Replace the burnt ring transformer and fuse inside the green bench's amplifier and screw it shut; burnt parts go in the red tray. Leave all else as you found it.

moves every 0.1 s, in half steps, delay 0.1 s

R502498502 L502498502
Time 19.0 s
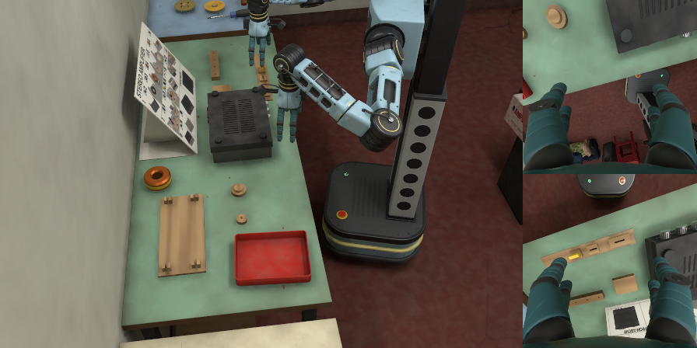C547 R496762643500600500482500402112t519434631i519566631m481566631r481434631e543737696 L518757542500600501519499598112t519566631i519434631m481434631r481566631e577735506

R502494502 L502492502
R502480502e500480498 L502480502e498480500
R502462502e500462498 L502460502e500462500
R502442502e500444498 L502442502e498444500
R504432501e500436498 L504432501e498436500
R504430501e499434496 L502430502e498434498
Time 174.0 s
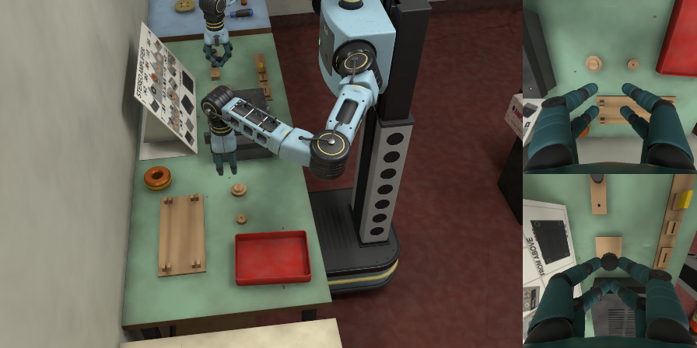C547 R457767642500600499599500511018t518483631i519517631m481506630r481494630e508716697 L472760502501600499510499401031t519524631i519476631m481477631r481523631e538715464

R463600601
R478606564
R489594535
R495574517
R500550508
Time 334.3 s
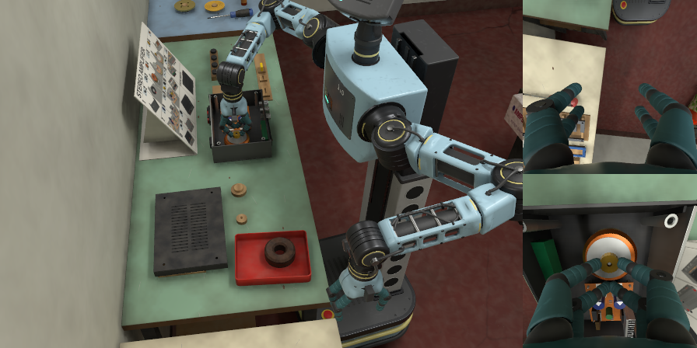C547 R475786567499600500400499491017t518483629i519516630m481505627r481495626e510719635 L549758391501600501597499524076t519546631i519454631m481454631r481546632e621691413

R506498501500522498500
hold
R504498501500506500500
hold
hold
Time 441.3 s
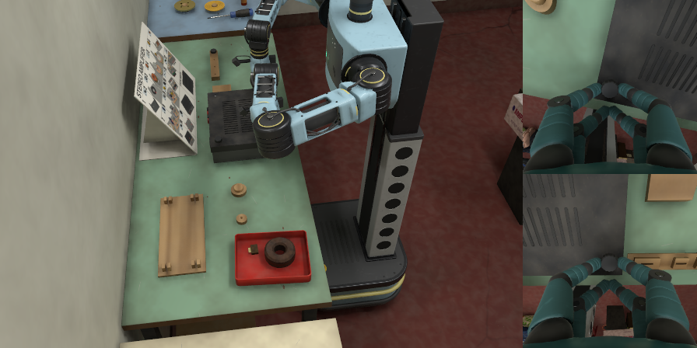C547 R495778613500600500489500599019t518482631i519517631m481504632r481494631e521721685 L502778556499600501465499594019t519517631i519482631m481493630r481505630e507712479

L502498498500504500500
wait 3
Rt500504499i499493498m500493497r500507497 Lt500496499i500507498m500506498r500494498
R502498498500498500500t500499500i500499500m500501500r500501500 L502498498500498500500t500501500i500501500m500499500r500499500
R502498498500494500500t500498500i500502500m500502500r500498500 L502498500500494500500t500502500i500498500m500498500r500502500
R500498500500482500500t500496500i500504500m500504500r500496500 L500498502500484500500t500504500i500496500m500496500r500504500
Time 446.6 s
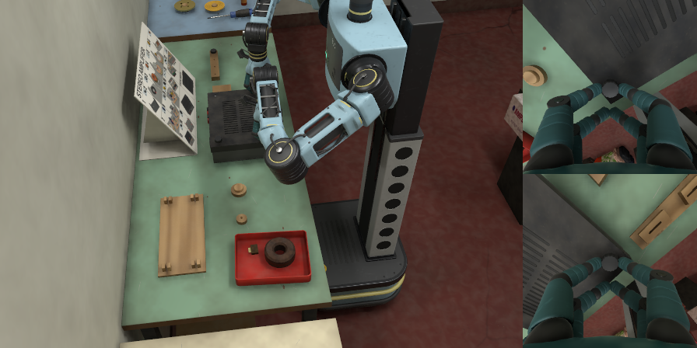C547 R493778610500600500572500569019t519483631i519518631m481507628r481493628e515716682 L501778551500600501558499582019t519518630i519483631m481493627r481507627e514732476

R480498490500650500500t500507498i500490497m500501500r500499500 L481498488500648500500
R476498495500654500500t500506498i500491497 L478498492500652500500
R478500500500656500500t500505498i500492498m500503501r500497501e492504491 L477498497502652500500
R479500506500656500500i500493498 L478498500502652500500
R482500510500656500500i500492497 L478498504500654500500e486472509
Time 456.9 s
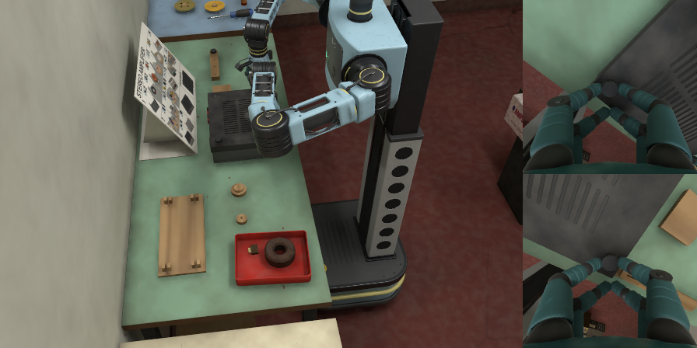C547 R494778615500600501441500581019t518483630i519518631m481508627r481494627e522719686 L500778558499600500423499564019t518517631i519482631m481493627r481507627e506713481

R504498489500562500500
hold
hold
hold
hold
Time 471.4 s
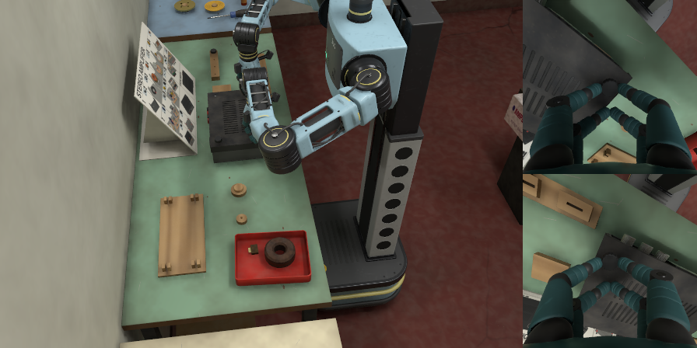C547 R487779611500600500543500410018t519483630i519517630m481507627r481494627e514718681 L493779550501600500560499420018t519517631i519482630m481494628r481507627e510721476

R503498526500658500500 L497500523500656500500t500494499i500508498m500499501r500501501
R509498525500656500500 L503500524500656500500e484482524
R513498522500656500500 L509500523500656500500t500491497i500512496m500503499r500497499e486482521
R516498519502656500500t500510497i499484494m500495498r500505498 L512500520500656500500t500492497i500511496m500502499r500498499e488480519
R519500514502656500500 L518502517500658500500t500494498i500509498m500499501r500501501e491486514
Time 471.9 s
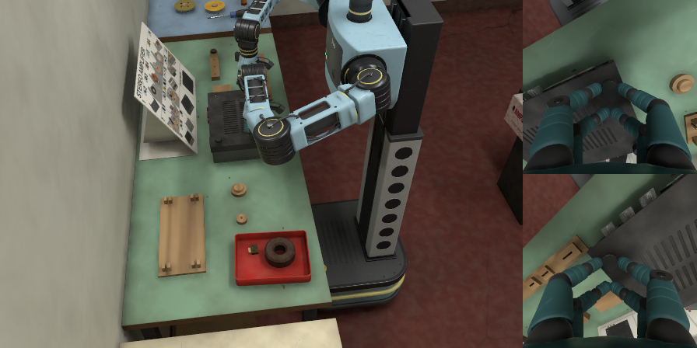C547 R487778615500600499450499413018t518483630i519517631m481507627r481494627e519718684 L492778554501600499469499405018t519517631i519482631m481493628r481508628e507718480

R523500512500650500500 L519500514502650500500t500495498i500507498m500497501r500503501e492486512
R518500507500610500500 L516500509502610500500t500496499i500506499m500496502r500504502
R511500502500564500500 Lt499497499i500505498m500496501r500504501
Rt501508497i499487495m500497499r500502499 L506500501500526502500r500503501
Rt501509497i499486495m500496499r500503499 Lt499496499
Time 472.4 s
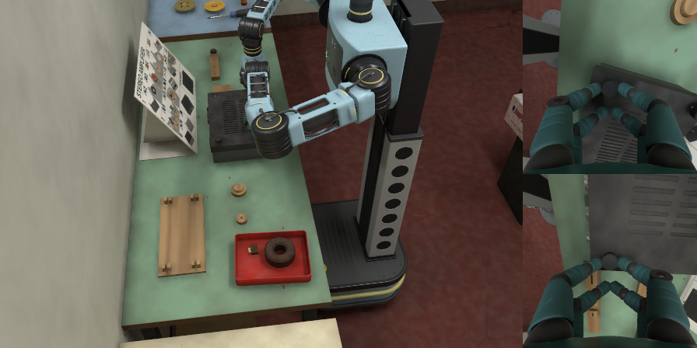C547 R490779617500600500401500484018t518483631i519517631m481507627r481494627e522717686 L495779558500600499406500465020t519517631i519481631m481489629r481511629e506715482

Ri499485495r500504499 Lt500494498i500508497m500502499r500498499
Rt501510497i499485495 Lt500492497i500512496m500506498r500494498
Rt501509497i499486495r500504498 L502500500t500489496i500515494m500509496r500491496
Ri499487495m500497499r500503498 L502500500500506500500t500488496i500517494m500510496r500491496
Rt501508498i499488496m500498500r500501499 L504498499500512500500r500493497
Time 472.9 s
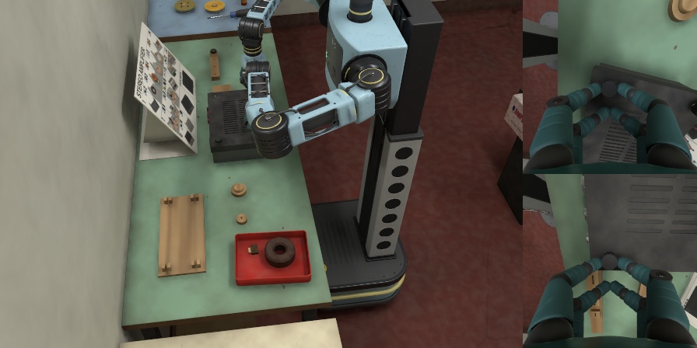C547 R490779617500600500401500486018t518483631i519517631m481507628r481494628e522717686 L495779558499600499406499467019t519517631i519482631m481493628r481507628e506715483

Rt501507498i499489496m500499500 L506498501500526500500
Ri498489496r500501500 L508498500500538500500
Ri498490497r500501500 L510500500500554500500
Ri498491497m500500499 L512500500500564500500
Rt501507498i498491497m500501500r500501500 L514500499500572500500t499489496i501518493
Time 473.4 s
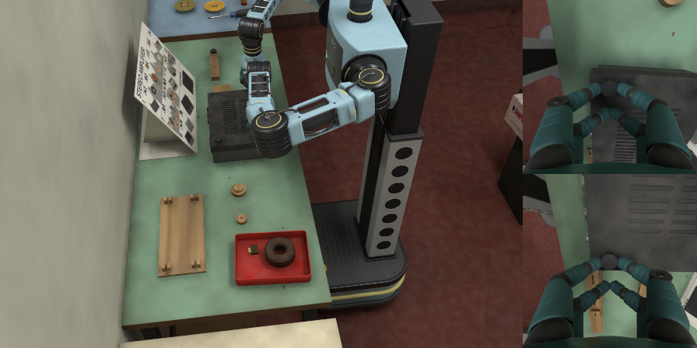C547 R490778617500600500401500486019t518482631i519517631m481507628r481493628e522717686 L496779558499600499401499484018t520516631i519482631m481494628r481506627e506715483

Rt501506498i498491497r500499500 L516498499500572500500
Ri498491497 L512498498500554500500
Ri498491497r500500499
Rt500508498i498490496m500498499r500502499 Li501517493
Rt500509497i498488495m500496498r500504498 Li501517493
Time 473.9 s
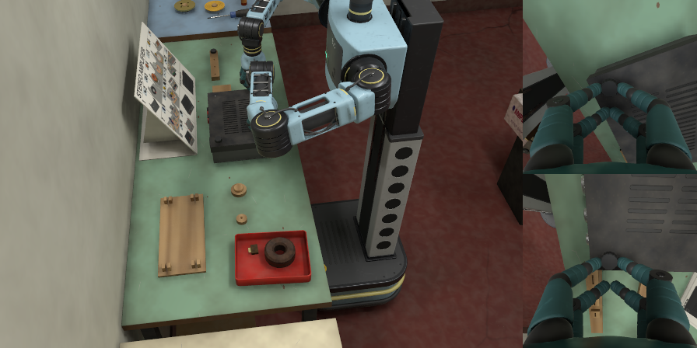C547 R490779617500600500401500486019t518482631i519517631m481508628r481492628e522717686 L498779558499600499403499526018t520516631i519482631m481494628r481506627e506714483

Rt500510497i498487495m500495498r500505498 Li501517493
Ri498487495m500496499 Li501517493
Rt501507498i498490497m500498499r500503499 Lt499492497i501513495m500504498r500496498
Rt500502499i499497499m500499500r500501500 Lt500497499i500505498m500502499r500498499
R502502498t500499500i500501500m500501500r500499500 Lt500501500i500499500m500499500r500501500
Rt500497500i500503500m500503500r500496500 Lt500503500i500497500m500497500r500503500
Rt500495500i500505500m500506500r500494500 Lt500505500i500495500m500495500r500505500
Rt501494500i500507500m500511502r500488502 Lt499507500i500493500m500488502r500511502
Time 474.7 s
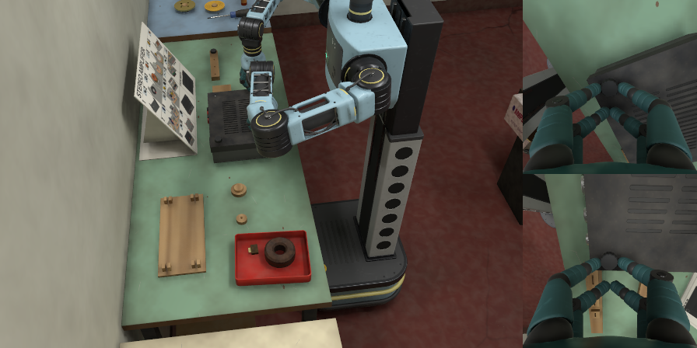C547 R490779617500600500401500486021t518481631i519518631m481508628r481493628e522717686 L498779558499600499404499526021t520518631i519481631m481493628r481507628e506714483

Rt501496500i500504500m500512503r500488503 Lt499504500i500496500m500487503r500512503
Rt500499500m500510502r500490502 Li500499500m500489503r500511503
Rt500501500m500507502r500494502 Lm500493502
Rr500496501 Lm500496501r500504501
R500494502500504500500 L502494498500496500500
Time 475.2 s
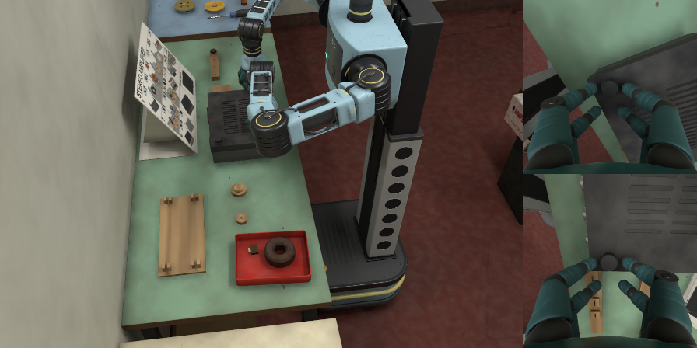C547 R490779617500600500401500486032t518476631i519524631m481521630r481479630e522718686 L498779558499600499404499527032t519524631i519476631m481479631r481521631e506714483

R495470524500524500500 L492466500500480500500r500502500
R484448552500552500500 L480440500500458500500m500499500
R471450590500588500500 L467440499500420500500e498472498
R457468619500618500500 L460458496500386500500e498480500
R446486637500636500500 L451480492500364500500
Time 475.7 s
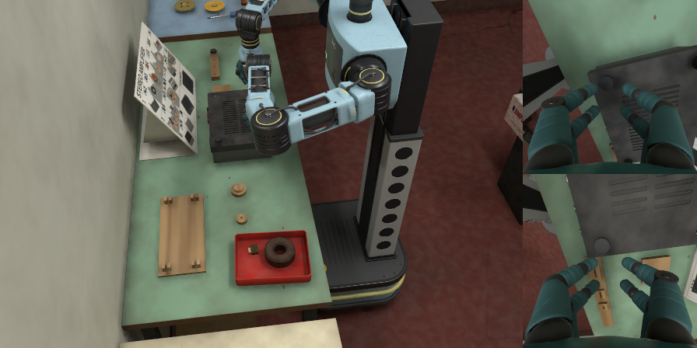C547 R487773623500600500400500509031t518476631i519524631m481523631r481477631e527714689 L495772558499600499400499508032t519524631i519476631m481477631r481523631e505711482

R440496645502646500500 L446492486500352500500
R433498644502648500500 L447496480500350500500
R431498643502648502500 L450498475500348502500
R430496639502648502500 L454498475500348502500e504502491
R428494639502648502500 L458498474500348502500e504500491
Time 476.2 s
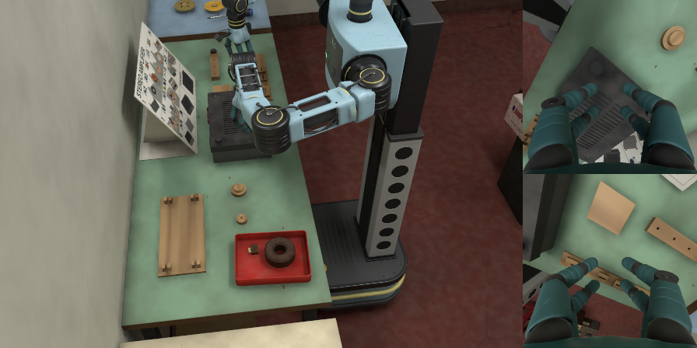C547 R474772651501600499451501587031t518476631i519524631m481523631r481477631e538708694 L485769555500600499438499422032t519524631i519476631m481477631r481524631e506711482

R424494638502650502500 L462498473500346500500e504500491
R416496640502650502500 L465498470500346500500e506504489
R415502634502650500500 L472498471500348500500e506504489
R417514625502644500500 L476498472500348502500e506504489
R432542599504612501500 L483500475500348502500e506504489
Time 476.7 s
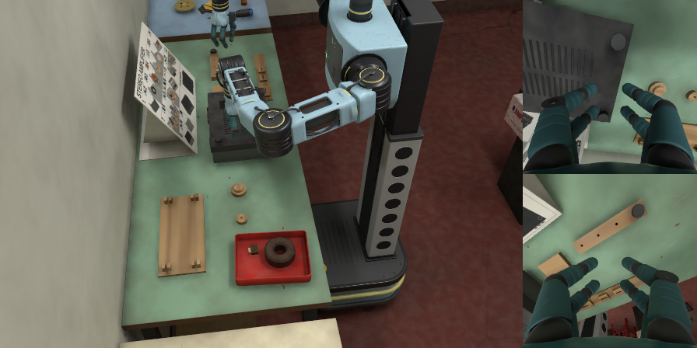C547 R458771680501600499549501587031t518477631i519524631m481523631r481477631e534709693 L477769550501600499537499407032t519524631i519476631m481477631r481524631e507711480

R454570573504576501500 L485500478500348502500
R474582542504540501500e463524479 L489500484500348500500
R488574519 L491498487500348500500
R497550505 L490498492500346500500
L491500498500346502500
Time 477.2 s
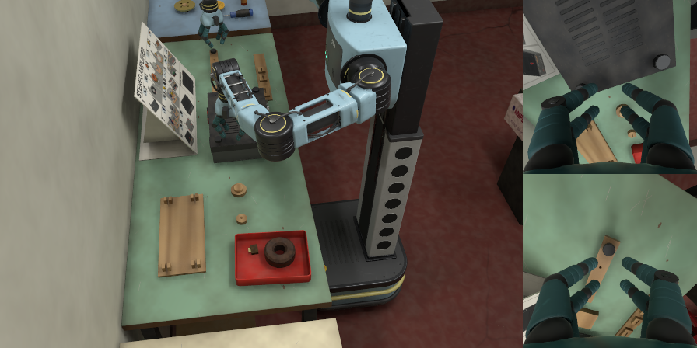C547 R449783695501600499587500549031t518477631i519524631m481523631r481477631e525715688 L474769546501600500599499485032t519524631i519476631m481477631r481524631e508713478

L490500502500348502500e496504509
R502502498 L487500507500348502500
L482498512500348500500
L478500515500348500500
L477502517500356500500
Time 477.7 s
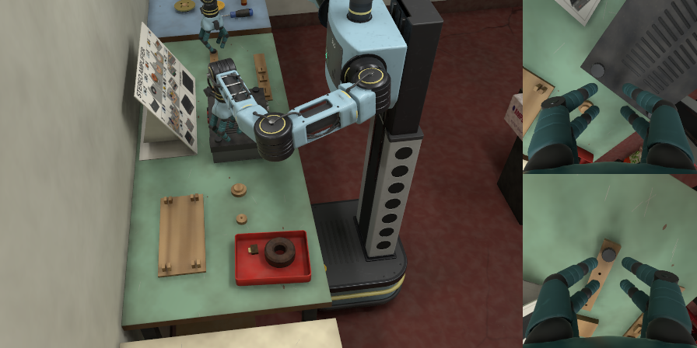C547 R449786695500600500587500549031t518477631i519524631m481523631r481477631e524716688 L472769547500600501570499571032t519524631i519476631m481477631r481524631e507714480

L477506517500370502500e489506527
L484506511500408502500
L491502506500448502500
hold
hold
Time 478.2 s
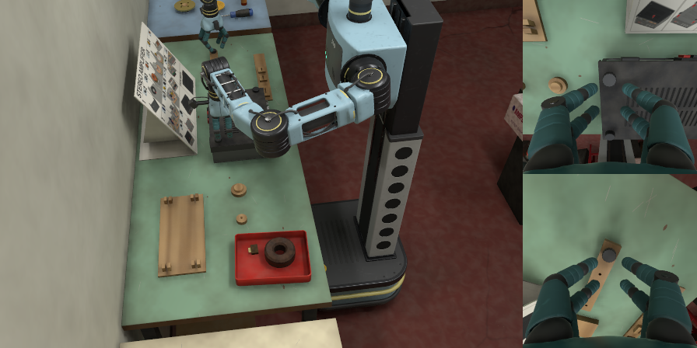C547 R449787695500600500587500549031t518477631i519524631m481523631r481477631e524716688 L467770551500600501491499600032t519524631i519476631m481477631r481524631e505715484

hold
hold
R501510496
R503524495
R503534493
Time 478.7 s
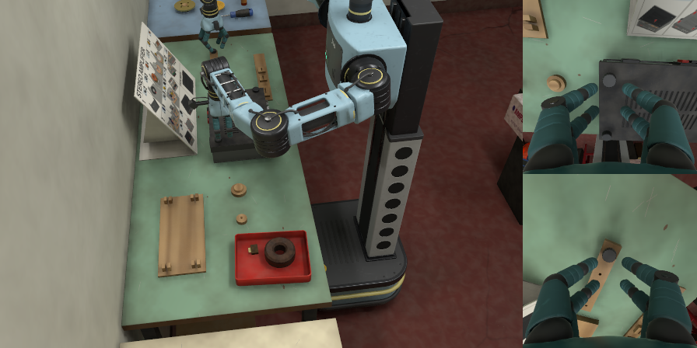C547 R449787695500600500587500549031t518477631i519524631m481523631r481477631e524716688 L467770551499600501486499599032t519524631i519476631m481477631r481524631e505715484

R503536495
R503530495
R503524495
hold
hold
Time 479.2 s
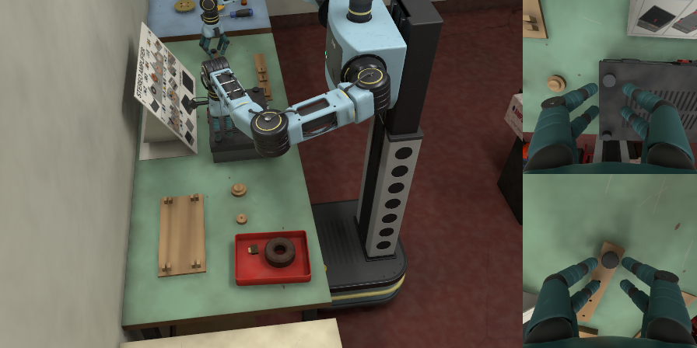C547 R449794694500600500587500549031t518477631i519524631m481523631r481477631e523718687 L467770551499600501486499599032t519524631i519476631m481477631r481524631e505715484

hold
hold
R500498500t500505500i500496500m500495500r500504500
hold
R500498500i500496500m500495500r500504500
Rt500505500i500496500m500495500r500504500
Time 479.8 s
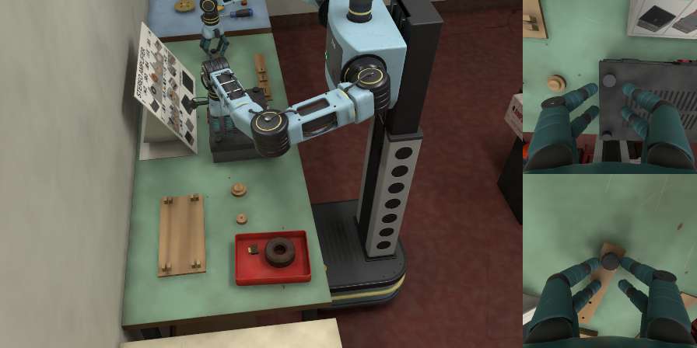C547 R449795694500600500587500549024t518481631i519521631m481519631r481480631e523718687 L467770551499600501486499599032t519524631i519476631m481477631r481524631e505715484

Ri500496500m500495500r500504500
Rt500499500i500501500m500495500r500504500
Rt500499500m500495500r500504500
Rm500495500r500504500
Rm500495500r500504500
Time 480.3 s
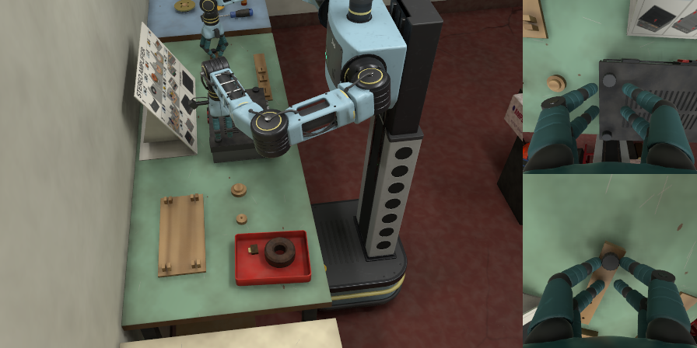C547 R448795694500600500587500549023t518481631i519521631m481513631r481485631e523718686 L467770551499600501486499599032t519524631i519476631m481477631r481524631e505715484

Rm500495500r500504500
Rm500495500r500504500
Rm500495500r500504500
Rt500501500i500499500m500499500r500501500
Rt500505498i500494498m500495497r500504498
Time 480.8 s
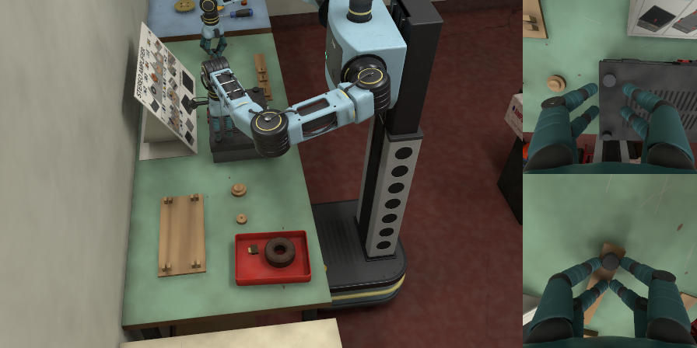C547 R448795694500600500587500549023t518481631i519521631m481506631r481490631e523718686 L467770551499600501486499599032t519524631i519476631m481477631r481524631e505715484

Rt500505500i500495500m500498500r500504500
Rt500500501i500501500
Rt500499501
Rt500502499i500497499m500498499r500501499
Rt500506498i500492498m500492496r500506497
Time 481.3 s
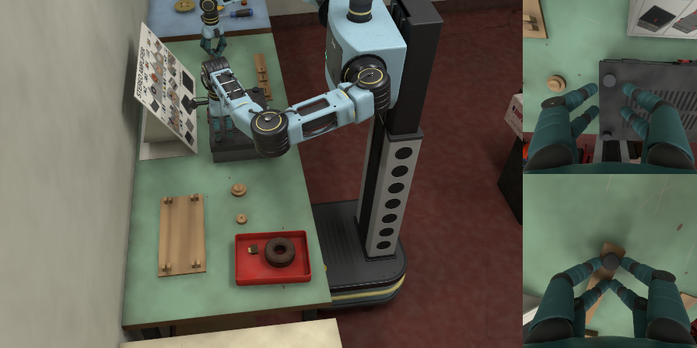C547 R448795694500600500587500549023t518482632i519521631m481506632r481492632e523718686 L467770551499600501486499599032t519524631i519476631m481477631r481524631e505715484

Rt500509496i500487496m500488493r500511494
Rt500509497i500486496m500487493r500513494
hold
Ri500486495
hold
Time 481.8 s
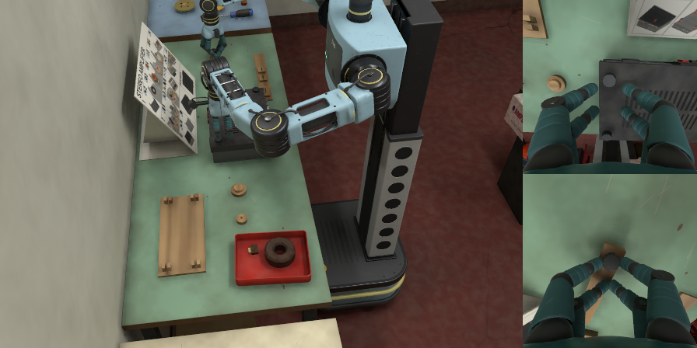C547 R448795694500600500587500549019t518485631i519519631m481504630r481493631e523718686 L467770551499600501486499599032t519524631i519476631m481477631r481524631e505715484

hold
hold
R502496498
R502492498
R502490498
R502486500
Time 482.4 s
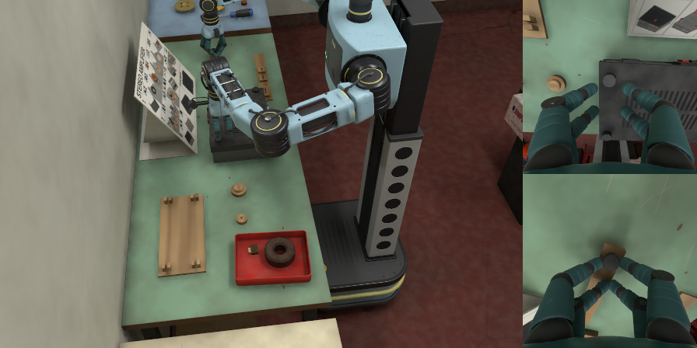C547 R448794694500600500587500549019t518484631i519519631m481504630r481493631e523718686 L467770551499600501486499599032t519524631i519476631m481477631r481524631e505715484

R502480500
R502456500
R503430495
R504394481500496500500
R505376466500486500500
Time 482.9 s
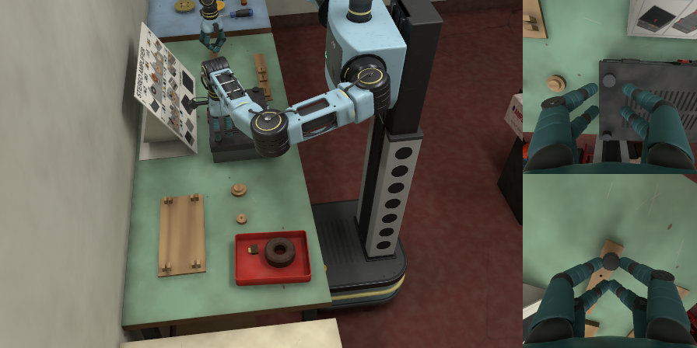C547 R448789694500600500587500549019t518484631i519519631m481504630r481493631e524717687 L467770551499600501486499599032t519524631i519476631m481477631r481524631e505715484

R510390459500446500500
R519422461500402500500
R521454465500368498500
R522474467500352498500
R517484464500346498500e505490503
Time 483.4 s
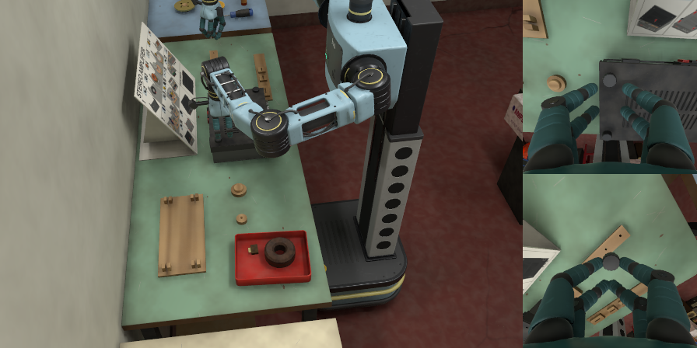C547 R450770688499600500560500580019t518484631i519519631m481504630r481493631e528712690 L467770551499600501486499599032t519524631i519476631m481477631r481524631e505715484

R512490459500346500500
R507492452500344500500
R502496449500344500500
R497496445500344500500
R492498442500344500500
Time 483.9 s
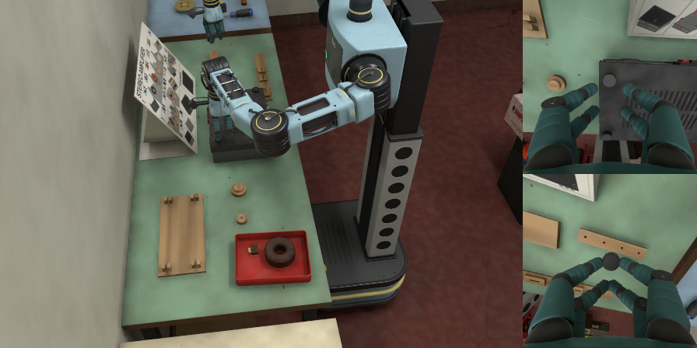C547 R452768678500600500450499587019t518484631i519519631m481504630r481493631e529711690 L467770551499600501486499599032t519524631i519476631m481477631r481524631e505715484

R490498439500346500500
R487500435500346498500
R484500430500346498500e463508481
R482498424500344498500e461502479
R484498420498344500500e461506477
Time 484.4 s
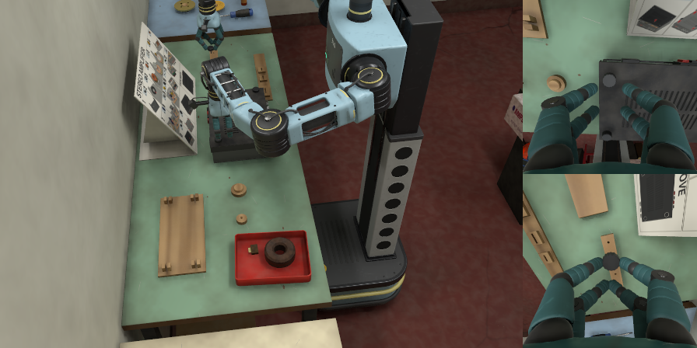C547 R450769665500600500400500499019t518484631i519519631m481504630r481493631e524712688 L467770551499600501486499599032t519524631i519476631m481477631r481524631e505715484

R487496417498346500500e463508477
R490498412498346500500e462508475
R493498407500346500500
R497498403500344502500
R500500400500344502500
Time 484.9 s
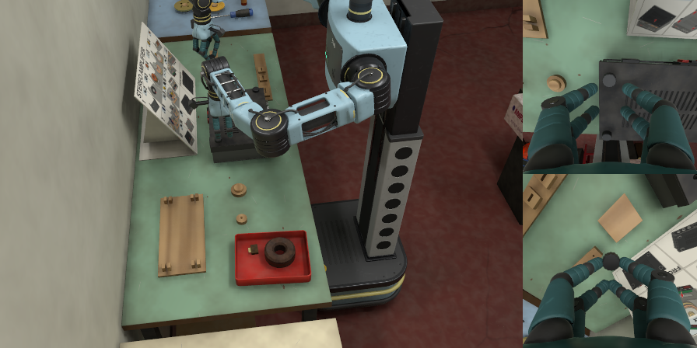C547 R448768649500600500452500412019t518484631i519519631m481504630r481493631e517713684 L467770551499600501486499599032t519524631i519476631m481477631r481524631e505715484

R506500401500344500500
R512498400500346500500
R521498402500346500500e465502470
R525498403498346500500e467502470
R530498408500344500500e470498471
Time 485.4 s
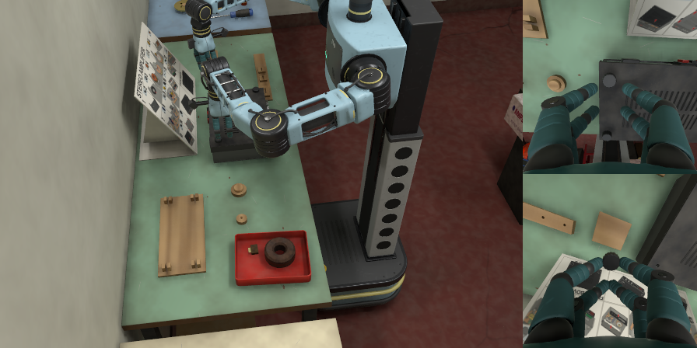C547 R449769631500600500554500416019t518484631i519519631m481504630r481493631e510715678 L467770551499600501486499599032t519524631i519476631m481477631r481524631e505715484

R531498412500344500500
R532498418500344500500
R533498424498346500500
R535496430498346500500
R532498436498352500500
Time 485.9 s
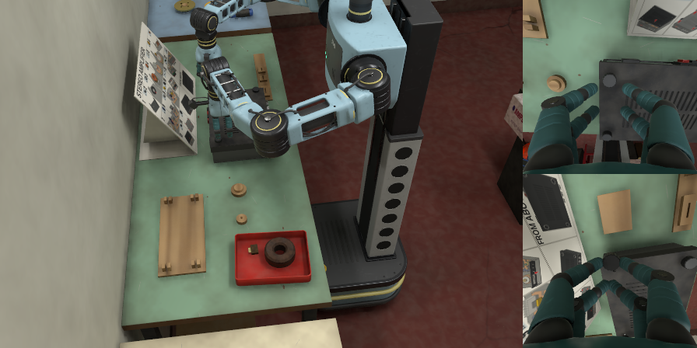C547 R454768614500600500600500506019t518484631i519519631m481504630r481493631e504715672 L467770551499600501486499599032t519524631i519476631m481477631r481524631e505715484

R527506452500380500500
R519512465500412500500e486502482
R512512481500450500500e492500489
Re494498493
R504502497
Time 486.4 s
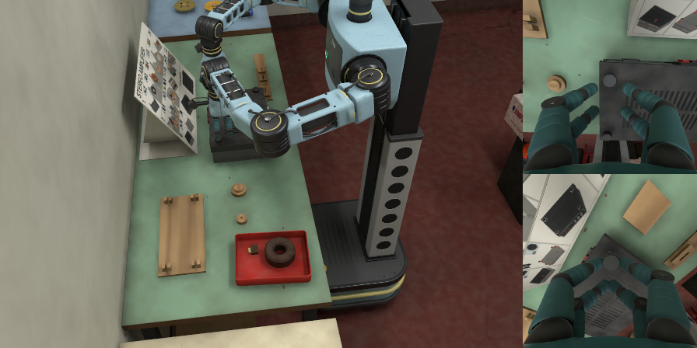C547 R458770606500600500574500567019t518484631i519519631m481504630r481493631e502716669 L467770551499600501486499599032t519524631i519476631m481477631r481524631e505715484

hold
hold
R502506498495500497500
R502510498490500492500
R502516498490498492500
R504516497
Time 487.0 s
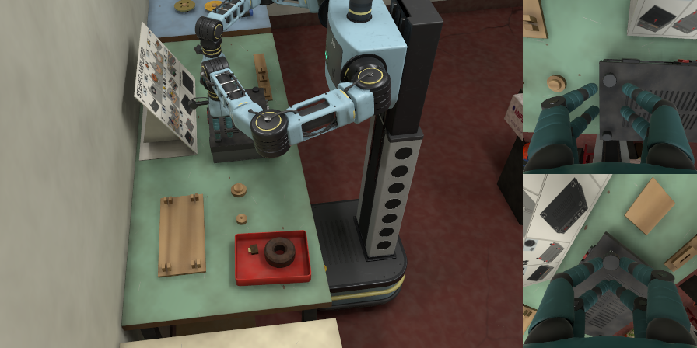C547 R458771606501600499572500569019t518484631i519519631m481504630r481493631e502716669 L467770551499600501486499599032t519524631i519476631m481477631r481524631e505715484

R504516497497500496500
R504514497
hold
hold
hold
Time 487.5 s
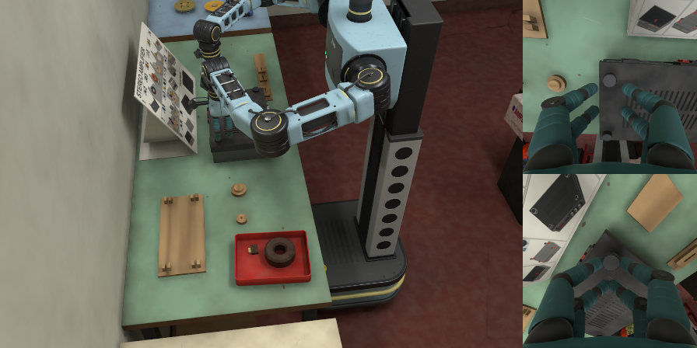C547 R458774605505600495572500570019t518484631i519519631m481504630r481493631e502718669 L467770551499600501486499599032t519524631i519476631m481477631r481524631e505715484

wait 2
R504500499
R504502497
R502504498
R502506500
hold
R502504500
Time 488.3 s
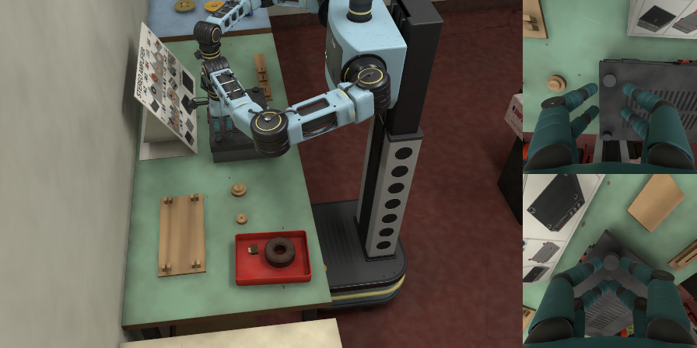C547 R458775605505600495572500570019t518484631i519519631m481504630r481493631e502718669 L467770551499600501486499599032t519524631i519476631m481477631r481524631e505715484

R502504498
R502504498
R502506498
R502498500
R502498500
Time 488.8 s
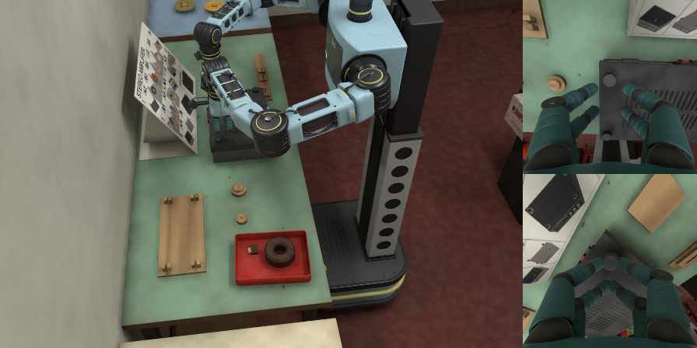C547 R458776605505600495572500570014t518487630i519516630m481503630r481494630e502719669 L467770551499600501486499599032t519524631i519476631m481477631r481524631e505715484

hold
hold
hold
Ri500487496m500488494
hold
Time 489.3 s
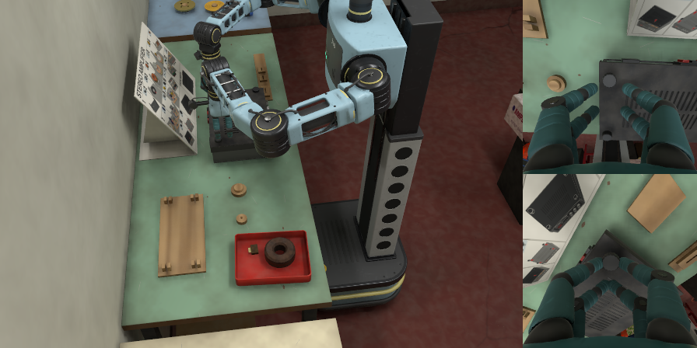C547 R458776605505600495572500570017t518485631i519518630m481504630r481493631e502718669 L467770551499600501486499599032t519524631i519476631m481477631r481524631e505715484

R504498499
hold
R502498502
hold
R502500500
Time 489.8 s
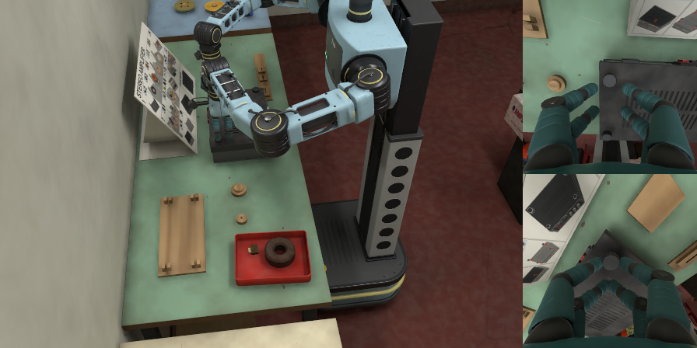C547 R458775605505600495572500570018t518485631i519519631m481504630r481493631e502718669 L467770551499600501486499599032t519524631i519476631m481477631r481524631e505715484

R502504500
hold
R502506498
R502498500
hold
R502498500
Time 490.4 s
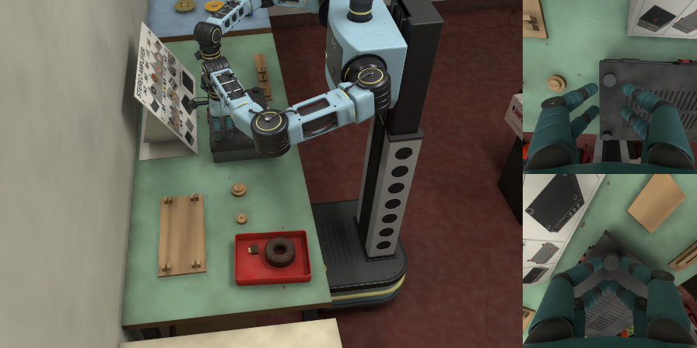C547 R458776606505600495572500570018t518485631i519519631m481504630r481493631e502719669 L467770551499600501486499599032t519524631i519476631m481477631r481524631e505715484

hold
hold
hold
hold
R502500498
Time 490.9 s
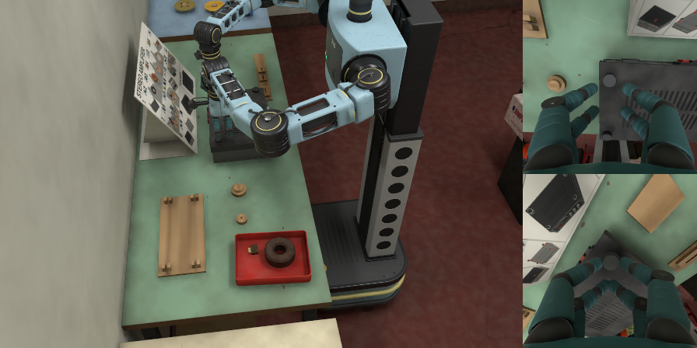C547 R458775606505600495572500570018t518485631i519519631m481504630r481493631e502718669 L467770551499600501486499599032t519524631i519476631m481477631r481524631e505715484

hold
R500500498i500485495
hold
hold
R500502498
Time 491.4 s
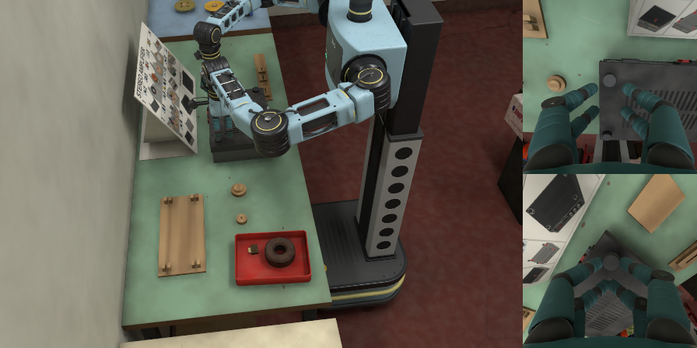C547 R458776605505600495572500569018t518485631i519519631m481504630r481493631e502718669 L467770551499600501486499599032t519524631i519476631m481477631r481524631e505715484

hold
R502500498
hold
hold
hold
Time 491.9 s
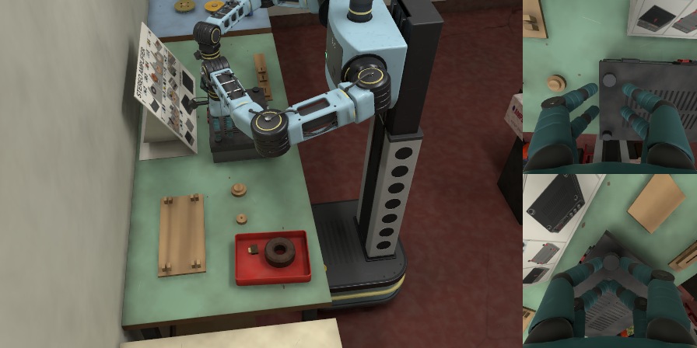C547 R458776605505600495572500569018t518485631i519519631m481504630r481493631e502719668 L467770551499600501486499599032t519524631i519476631m481477631r481524631e505715484

hold
hold
hold
hold
R504500499
hold
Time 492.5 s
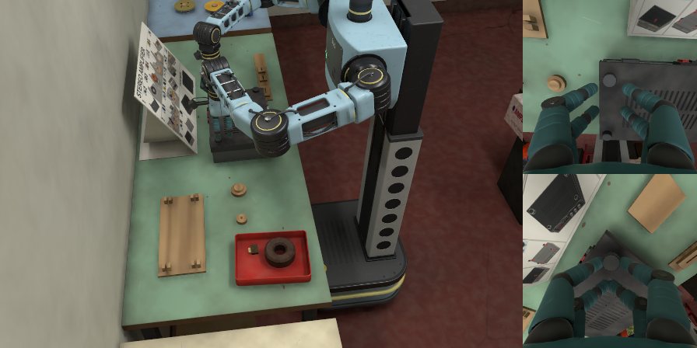C547 R458776605505600495572500570018t518485631i519519631m481504630r481493631e502719668 L467770551499600501486499599032t519524631i519476631m481477631r481524631e505715484

hold
R504502501
hold
R504500501
hold
